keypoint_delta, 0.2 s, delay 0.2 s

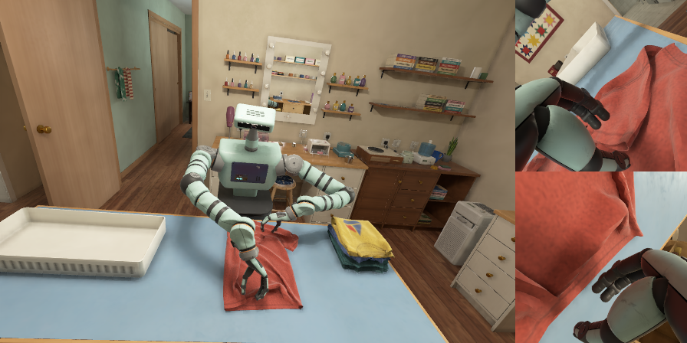R 54 664 521, -25 78 -58, 95 31 1, 34, tips 12 16 104, 18 63 105, 3 63 105. L 123 657 846, -30 95 -3, 94 30 18, 38, tips 13 -14 105, 18 -64 105, 3 -64 105. Base. Camera 1514, 5 41 91, 99 -11 0

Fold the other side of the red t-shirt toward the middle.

R495464499505513511516507510t500500500i500500500m500500500 L493464498521501507511507500t500500500i500500500m500500500 B500500500
